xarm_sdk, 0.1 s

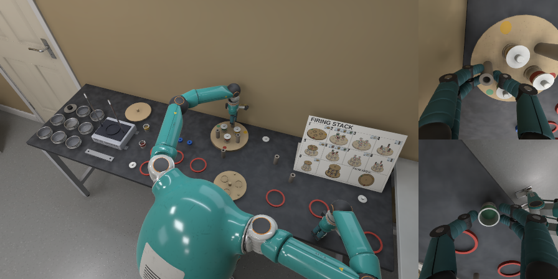R 341 -425 33, 0 0 -100, -90 44 0, 37, tips 0 -27 145, 12 26 146, -12 27 146. L 652 233 72, 2 1 -100, -91 -40 -3, 13, tips 0 15 145, 12 -15 147, -12 -15 147. Base. Camera -238 -301 1200, 49 39 -78, 58 -81 -5
right.set_servo_cartesian([340.6, -424.6, 33.0, 179.9, -0.1, -116.1])
right.set_gripper_position(248)
right.move_thumb(0.0, -27.0, 144.7)
right.move_index(11.5, 26.5, 146.2)
right.move_middle(-11.5, 27.3, 146.4)
left.set_servo_cartesian([651.5, 232.7, 71.9, -178.6, -0.1, -66.2])
left.set_gripper_position(90)
left.move_thumb(0.0, 15.3, 145.5)
left.move_index(11.5, -15.2, 146.9)
left.move_middle(-11.5, -14.9, 147.1)
base.move(0.0, 0.0, 0.0)

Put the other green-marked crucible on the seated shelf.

right.set_servo_cartesian([340.6, -424.6, 33.0, 180.0, 0.0, -116.0])
right.set_gripper_position(262)
right.move_thumb(0.0, -28.9, 145.2)
right.move_index(11.5, 26.9, 146.7)
left.set_servo_cartesian([651.6, 232.6, 69.2, -178.6, -0.2, -66.2])
left.set_gripper_position(1)
left.move_thumb(0.0, 9.3, 143.6)
left.move_index(11.5, -10.6, 145.5)
left.move_middle(-11.5, -10.0, 145.8)
